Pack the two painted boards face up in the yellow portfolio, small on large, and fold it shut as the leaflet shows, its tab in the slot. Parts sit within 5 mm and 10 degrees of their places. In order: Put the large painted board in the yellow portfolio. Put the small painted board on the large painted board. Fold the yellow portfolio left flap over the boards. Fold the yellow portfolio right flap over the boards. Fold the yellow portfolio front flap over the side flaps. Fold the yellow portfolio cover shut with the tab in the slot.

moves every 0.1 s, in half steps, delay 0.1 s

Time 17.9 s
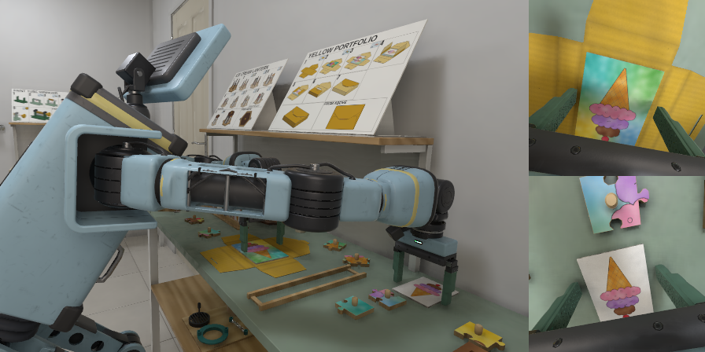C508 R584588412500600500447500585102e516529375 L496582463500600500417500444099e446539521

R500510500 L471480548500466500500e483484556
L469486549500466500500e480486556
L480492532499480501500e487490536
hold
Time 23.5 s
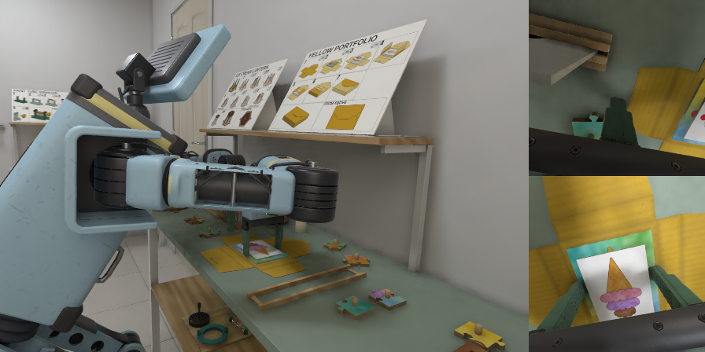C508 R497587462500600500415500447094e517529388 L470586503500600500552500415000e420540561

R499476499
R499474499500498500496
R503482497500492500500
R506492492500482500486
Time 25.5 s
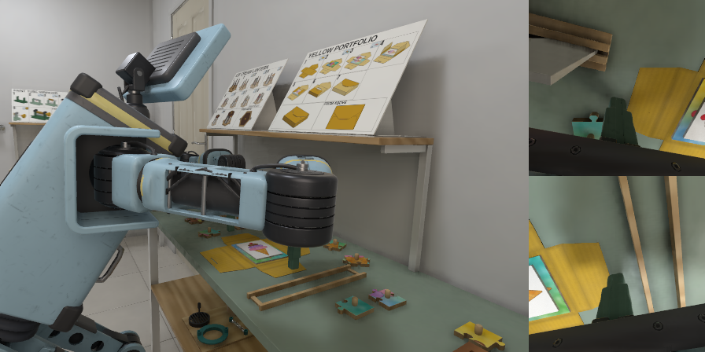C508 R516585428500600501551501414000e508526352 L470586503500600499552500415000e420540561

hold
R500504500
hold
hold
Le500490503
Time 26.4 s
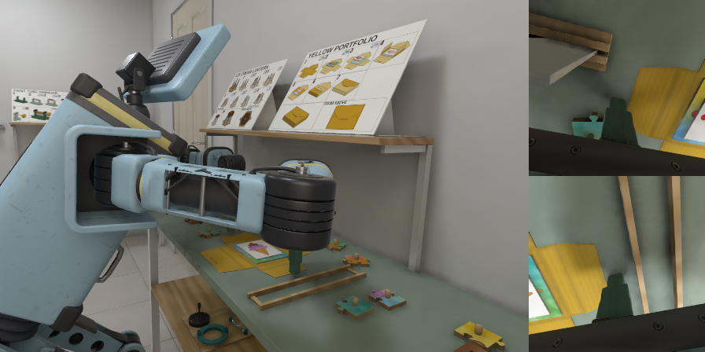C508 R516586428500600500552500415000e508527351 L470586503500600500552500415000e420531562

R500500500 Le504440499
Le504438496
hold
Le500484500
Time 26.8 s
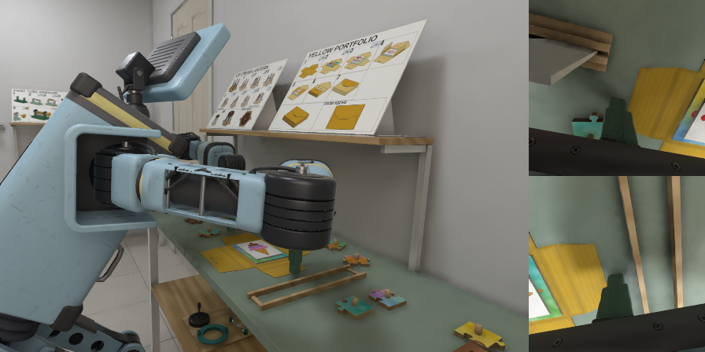C508 R516586428500600500552500415000e508527351 L470586503500600500552500415000e421520561

hold
hold
hold
hold
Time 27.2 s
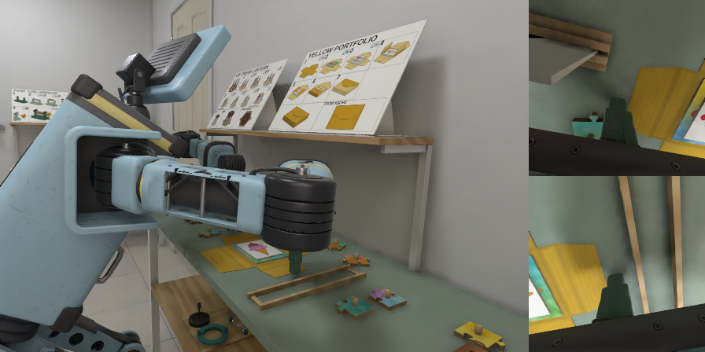C508 R516586428500600500552500415000e508527351 L470586503500600499552500415000e421519561

hold
Re499512499
Re497530500
Re497532500
Re497530500
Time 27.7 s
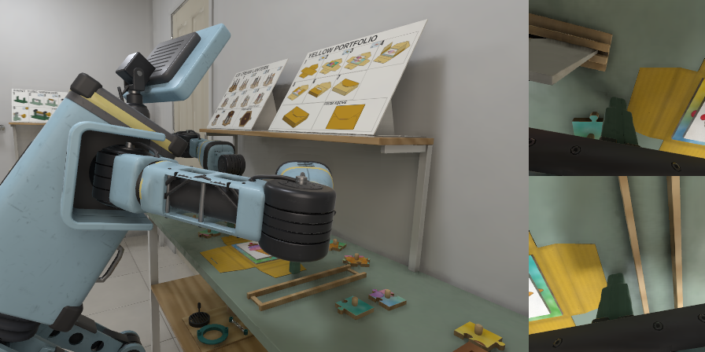C508 R516586428499600500552501415000e507532351 L470586503500600499552500415000e421519561

Re497530503
Re497530503
hold
hold
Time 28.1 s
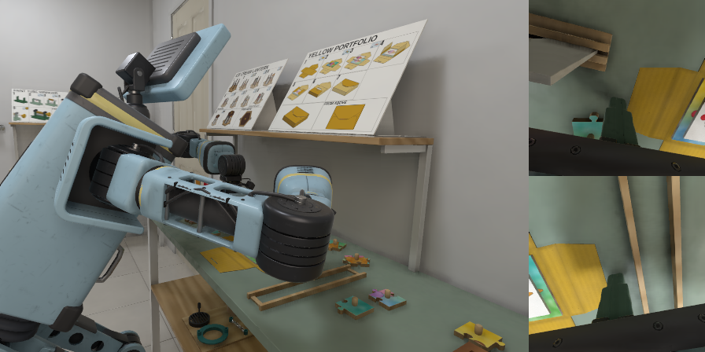C508 R516586428499600500552501415000e507537352 L470586503499600499552500415000e421519561

hold
Re499508501
hold
hold
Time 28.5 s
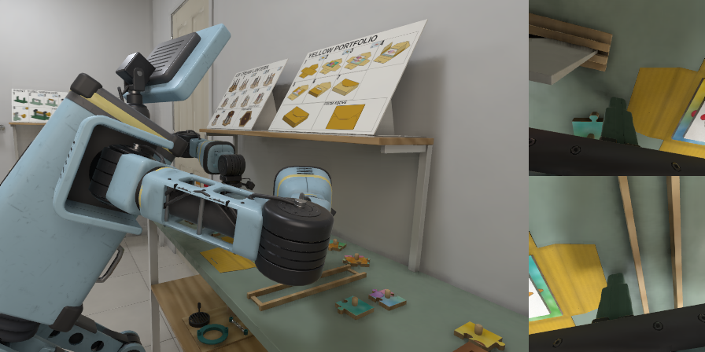C508 R516586428500600500552500415000e507538352 L470586503500600500552500415000e421519561

R497510503 L503510497
R496518504 L505518493
R496516504 L505518493
R497510506 L503510494
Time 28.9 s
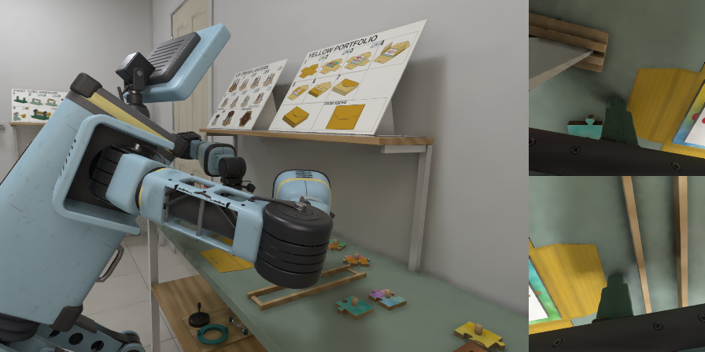C508 R515589429500600500553500415000e507539352 L471589502499600499552500415000e422521560

R494504508 L503504492
R492502512 L506502486
R494500511500500500500 L506500489
R495496507 L505498493
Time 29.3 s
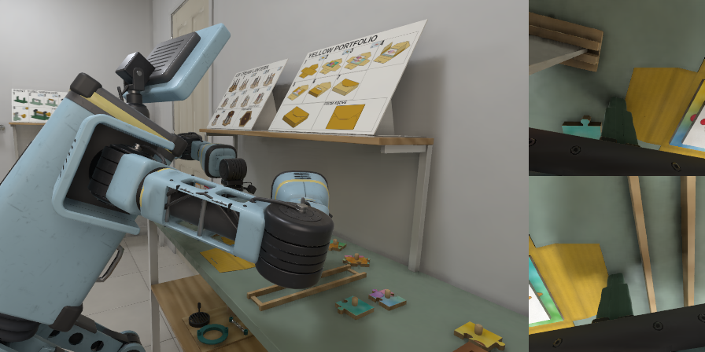C508 R515589430500600499552499415000e507540354 L471589501499600501552501415000e424521559

R497492506 L503494494
R498490504 L502488496
R503490497 L499488501
R506494492 L495494507
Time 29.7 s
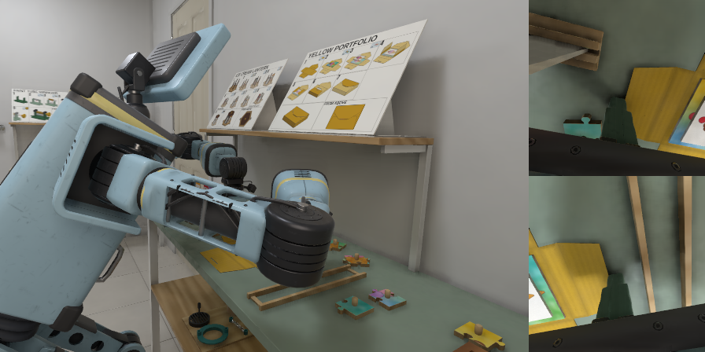C508 R515587430500600500552500415000e507539353 L471588501499600500552501414000e423520559

R505506493 L495506507499498499500
R500514500 L500512500
R495512507 L506510492
R492502512 L508502488
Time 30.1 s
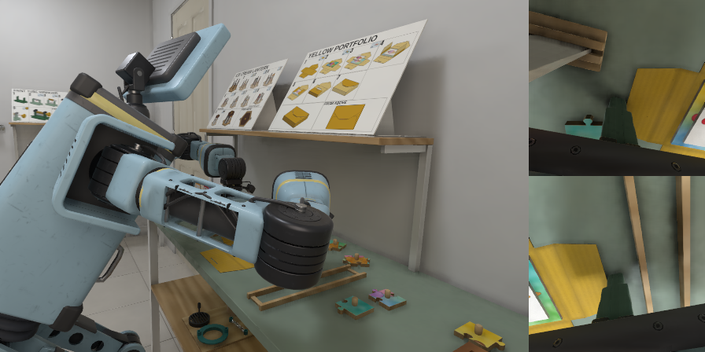C508 R515589429500600500552500415000e507540353 L471589501500600500553500415000e423521560

R494494511 L506496492
R495488507 L505490493
R495486507 L505484493
R495486507 L502484493
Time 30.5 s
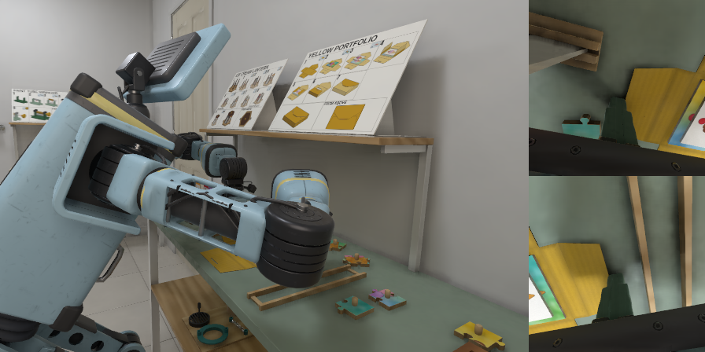C508 R515587430500600499552499415000e507539354 L472587500499600500553501415000e424520559

R497490506 L503490494
L502496496
hold
hold
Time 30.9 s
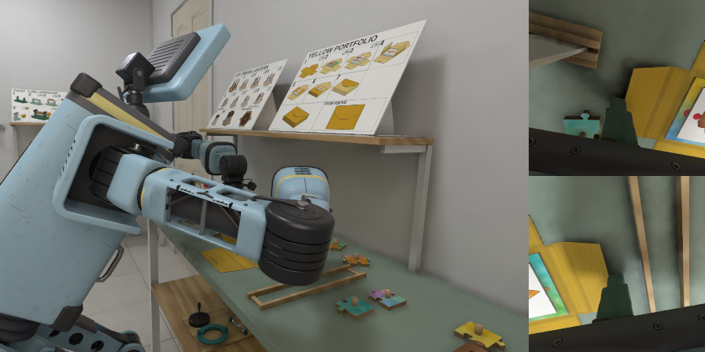C508 R515586430500600499552499415000e508539354 L471586500499600500553500415000e424520559

R496492504 L504492496
R495486507 L505484493
R492484510 L506482492
R494484511 L506484492
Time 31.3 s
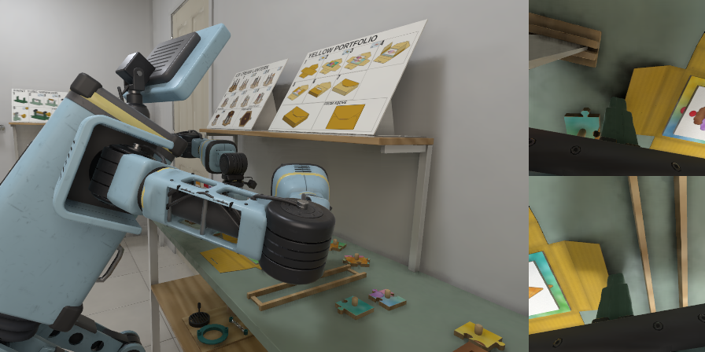C508 R514583431500600500552499415000e508538355 L472584500499600500553500415000e424518559

R492486512506500503500 L506486489494500497500
R492488515510500505500 L509488486492500494500e496494504
R488492519512500508500 L512492481488500492500e496500504
R485496525514500509500 L515494475486500491500e497506503
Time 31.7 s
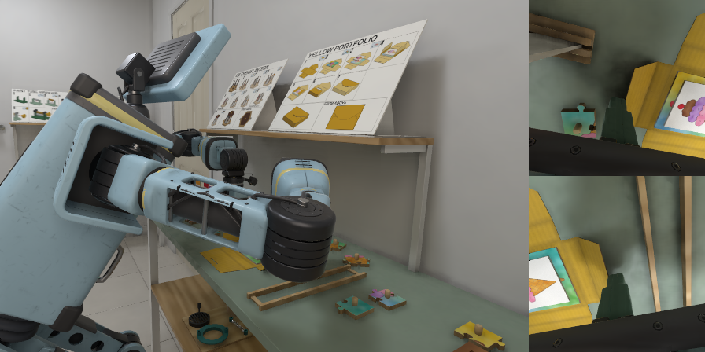C508 R512580434497600505552506415000e508538355 L473581497503600495552494415000e423517559

R482504530518500511500 L521502470482500489500e495518507
R482508530519500512500e496506493 L521508470481500488500e497522506
R485512525514500509500 L515512475486500491500
R489514518 L511514482493500495500
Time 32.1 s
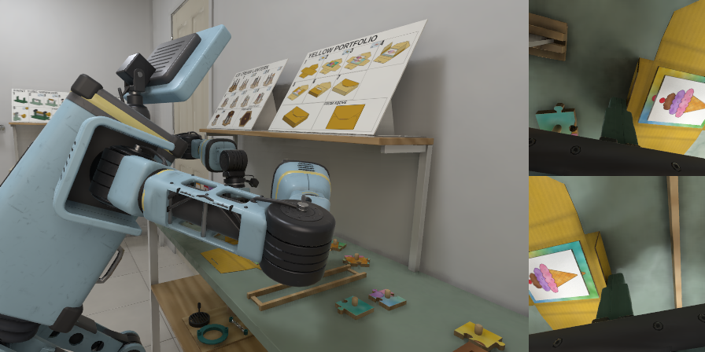C508 R509582440490598516551519416000e508539355 L477582491510598484551481416000e423521559

R494524508496500496500 L503524492504500504500
R500528500486500491500 L501528499514500509500
R503526497479500486500 L501524501521500511500
R504522499477500486500 L500530503523500514500
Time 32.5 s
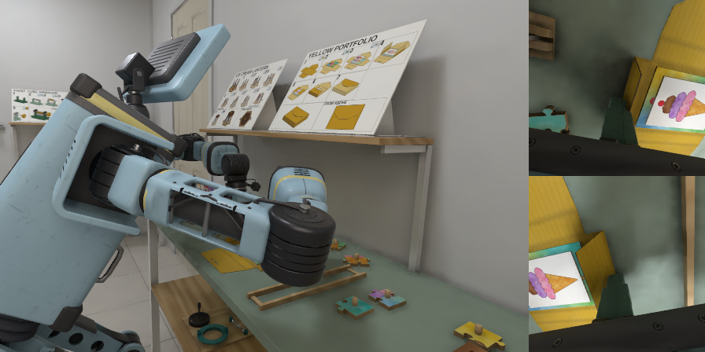C508 R508587440496600508552509415000e509541359 L478584490506599491552489415000e428521555

R500516503483500491500 L499534501518500514500
R500510506 L500534500511500509500
R501506504496500498500
R500502503 L499534501
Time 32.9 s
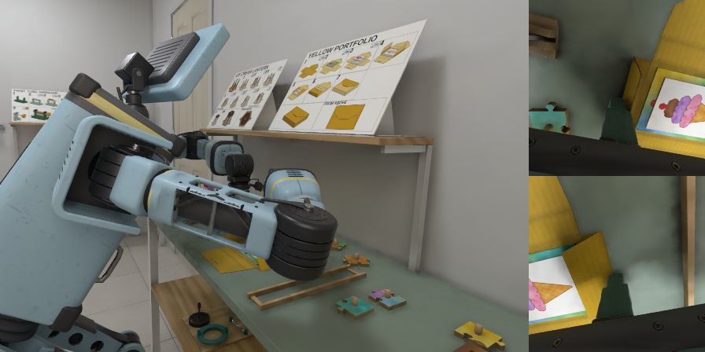C508 R508588441500600500552500415000e511542364 L478584489502600499552498415000e431519551

R500496503 L497530503
R501492504501500501500 L497524503
R501488504 L500518500
R500484506 L503510497
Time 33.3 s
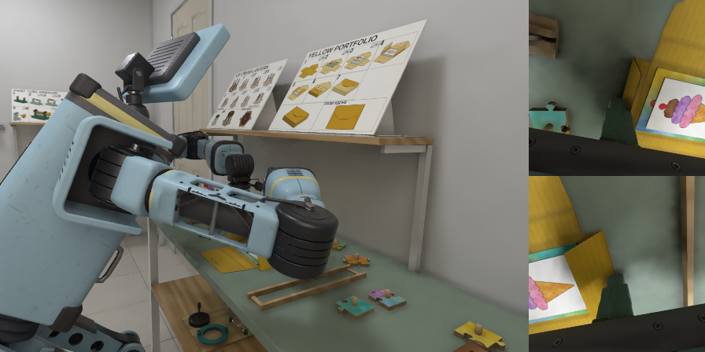C508 R508587441500600500552500415000e511542365 L478584489501600499552499415000e432519550

R497484508 L505504493
R495486510 L506500489
R494488511 L508496488
R494490514 L509494486
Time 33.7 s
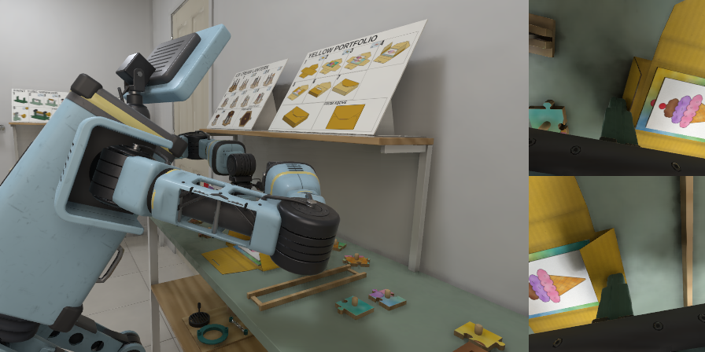C508 R507584443500600500552500415000e512541367 L480584487500600500552500415000e433519548

R492494515 L508494488
R494498511501500501500 L505496490497500500500
R500498497508500506500 L500498503490500495500e485500519
R508496485517500509500 L492498515485500489500
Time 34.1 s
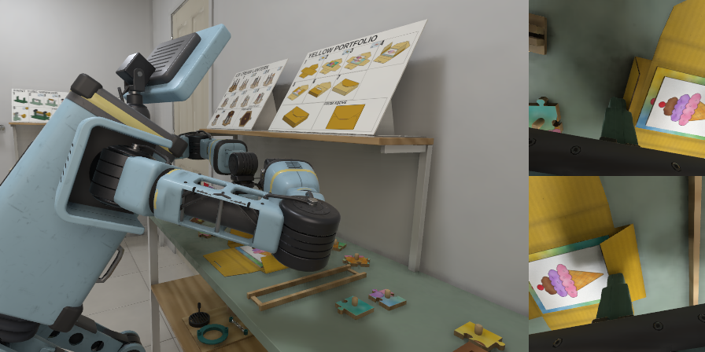C508 R506583445498600503552503415000e512541368 L481583486501600497552496415000e433519548

R512494478522500512500 L485492522479500486500
R515492478523500514500 L485488522479500486500
R522484486521500514500 L488478519488500492500
R527478494519500512500 L491474514497500500500
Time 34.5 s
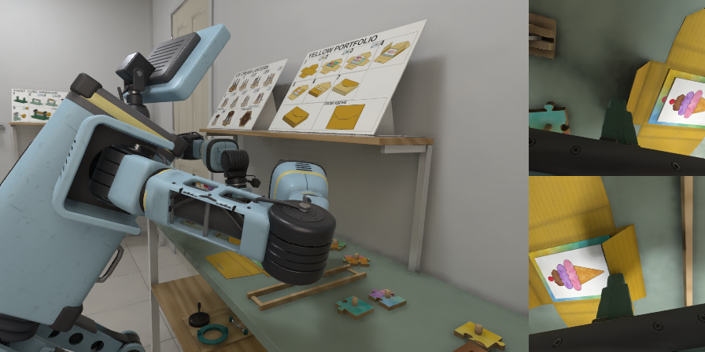C508 R509580441489598519551522417000e508540355 L478580490510598484551481416000e424521559

R537472505519500512500 L495480507
R540470512519500512500 L499494501501500501500
R528474510518500511500
R511484503517500509540
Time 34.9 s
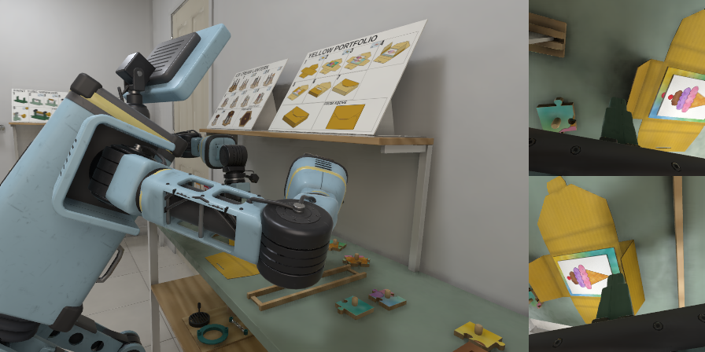C508 R516574442480593532548538421000e507539352 L477578491509598485552482416000e423519559

R501492499510500505540
R500498500504500502540
R499500501500500500540
R500500500500500500540
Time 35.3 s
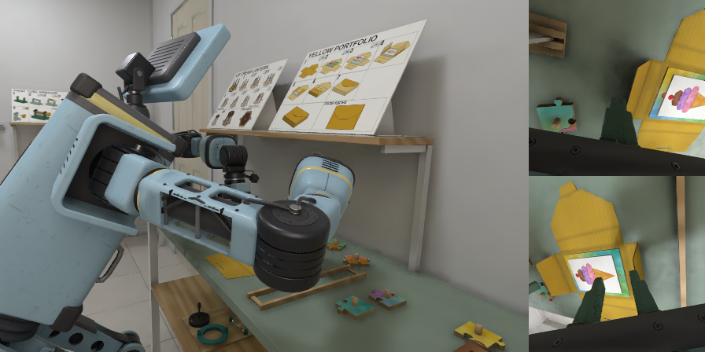C508 R516573442478591536547543423049e506539350 L477578491509598485552482416000e423519559

R500500500500500500540
R500500500500500500536
hold
hold
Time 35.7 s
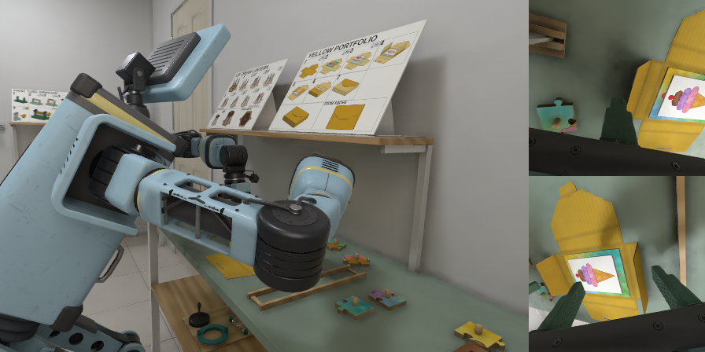C508 R516573442478590536548543423100e506539350 L477578491509598485552482416000e423519559

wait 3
R500500492497500500460 L500502500
R502500482496500498460 L500504500501500501500
R504502469493498495460 L500510500504498502500
R503506459490496492500 L501514499506498503500
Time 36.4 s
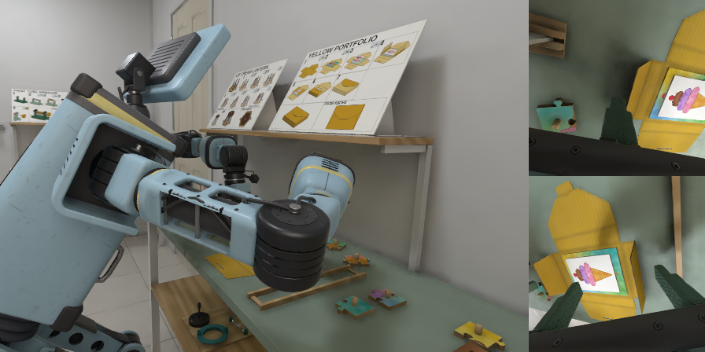C508 R517573440479591534548540422100e505538348 L477578491508599485552483416000e424519559

R501510456488498492500 L501514499506498503500
R501514459485500492500 L503514497506500503500
R499512469489500494460 L500512497506500503500
R500510479493500495460 L500508497
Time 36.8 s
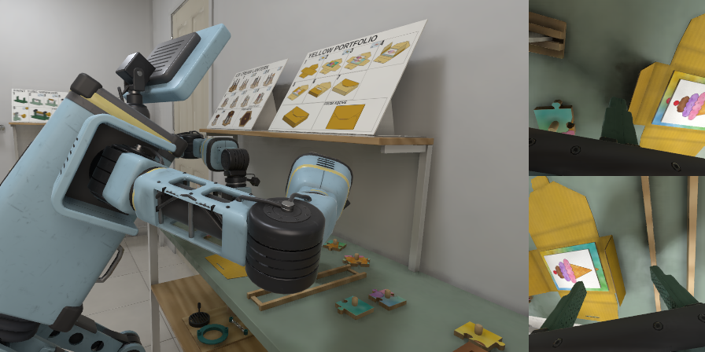C508 R517575431484595526551530420074e502536344 L477581491506599490553488416000e426520556

R498506489496500498460 L501502499501500501500
R500502497499500499460
R500500500500500500462
hold
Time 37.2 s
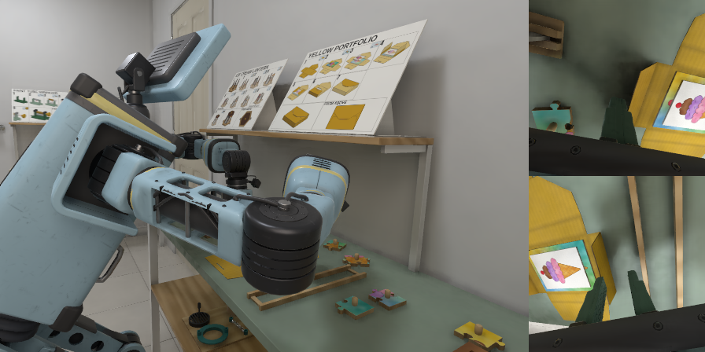C508 R517576429485596524552528419017e502536343 L478582491505599491553489416000e427520556

hold
hold
R496516504499500499500 L500502500
R491530508496502498500e504504507 L499502499500502500500
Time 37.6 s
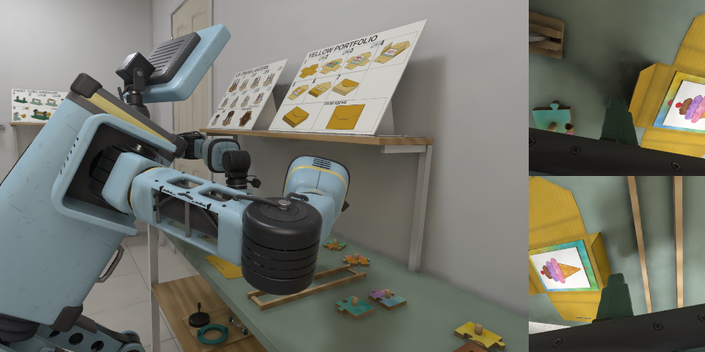C508 R517577429485596523552528419000e502536343 L478582491505599491553489416000e427520556

R491538511494502497500
R494538511493500495500
R494536508492500494500 L500500497501500501500
R494530508489500491500 L503498494503500503500
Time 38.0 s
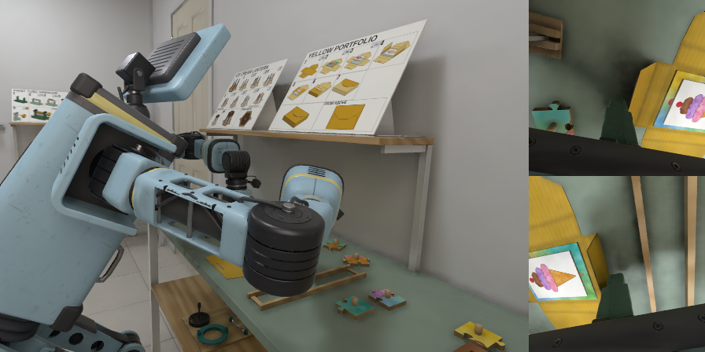C508 R515585431488597519552523417000e503539346 L477582490505599491552490415000e427520555

R495520507488500492500 L505496493504500502500
R495512507489500494500 L506494492
R498506504493500495500 L508494488499500499500e509490489
L512496481494500497500
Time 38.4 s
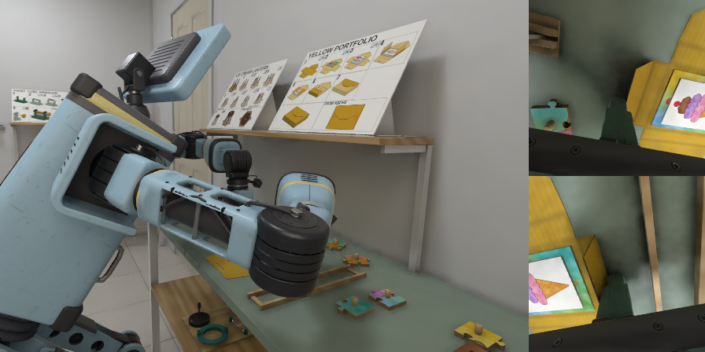C508 R514589432493599511553513416000e505541351 L478581489504600493552492415000e429519553

R500500500 L517500474488500492500
L520506471482500489500
L515512478486500491500
L509516483492500494500
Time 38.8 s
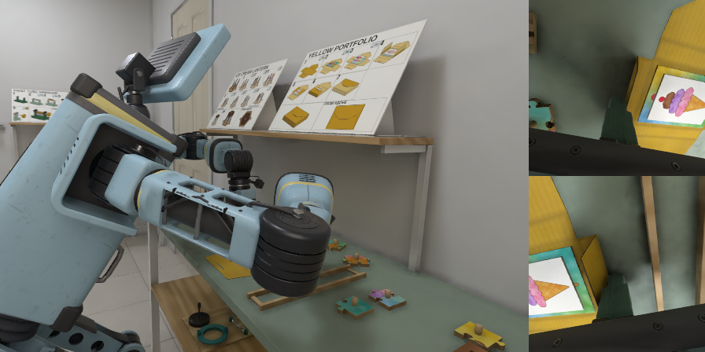C508 R514589432494599510553512416000e505541351 L482582483510598484552481417000e430522553

L506522492501500501500
R500500500499500499500 L500528500514500509500
R500500500493500495500 L499528501523500514500
R500502500486500491500 L499522501525500515500
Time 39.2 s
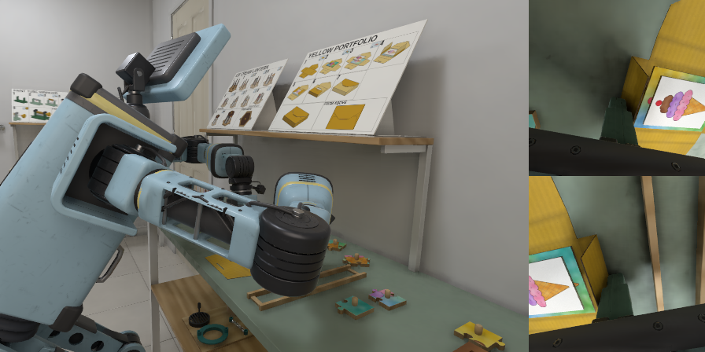C508 R514589432495599509553511416000e506541352 L483587482507599489552487416000e434523548

R500504500485500492500 L499514501518500511500
R499504501489500494500 L500510500508500506500
R497502506 L503504497
R495502510 L504502496
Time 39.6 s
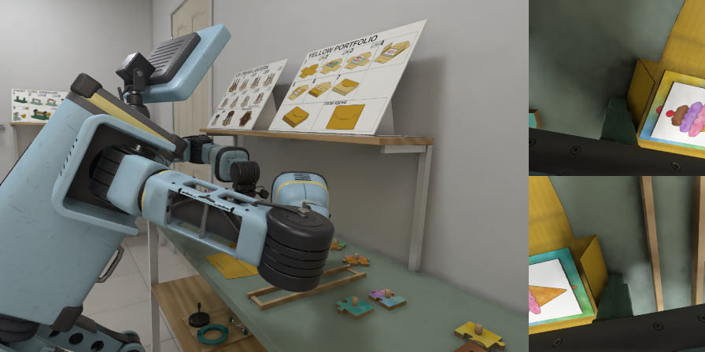C508 R514589432500600500553500415000e508542356 L482589482500600499553500415000e437522543

hold
L506502495
hold
hold
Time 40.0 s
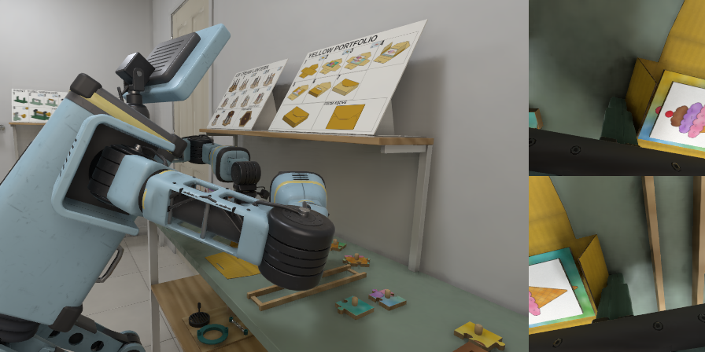C508 R514589433501600499553499415000e508542357 L482589482499600500553501415000e437522543

L505500493
R495500507 L505496493
R495494507 L506492492
R495490507 L506488492
R494486508 L505484490
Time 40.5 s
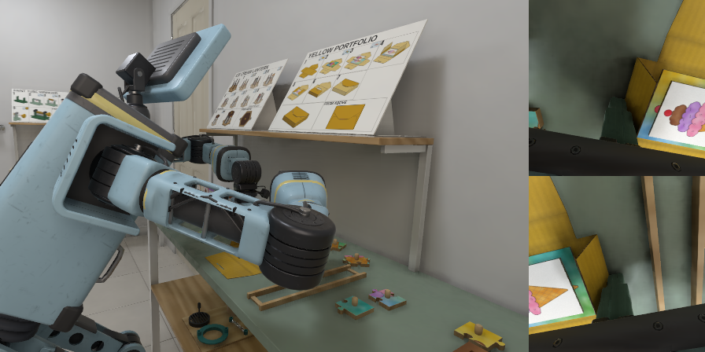C508 R514588433501600499553499415000e508541357 L483588482499600500553501415000e438522543

R492484512 L506482489e502482496
R489484515 L509484486e506484489
R489486515 L511486485e508494488
R488492516 L511490485499500499500
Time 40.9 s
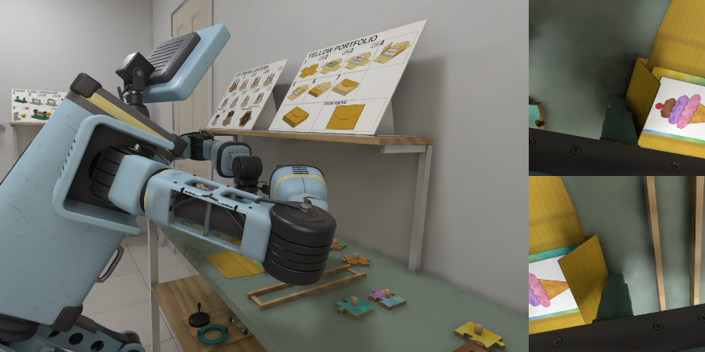C508 R512584435501600500553499415000e509541359 L484584480499600500553500415000e438519541

R488496516 L511494485
R489500515503500503500 L509498486497500497500
R491504514504500504500 L508502488494500497500
R492506512507500505500 L508504488494500497500
